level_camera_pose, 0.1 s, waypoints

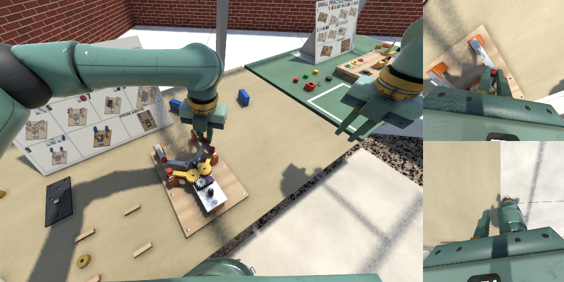R 333 280 248, 0 100 0, 67 0 -75, 19. L -19 351 290, 1 100 0, 97 -1 -23, 14. Base. Camera 431, 0 78 62, 100 0 0
R583570312500600500567500425019 L495588323501600500597499477014 B500500500

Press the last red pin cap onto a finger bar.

R583570312500600500567499425019 L496588322500600500597500476006 B500500499
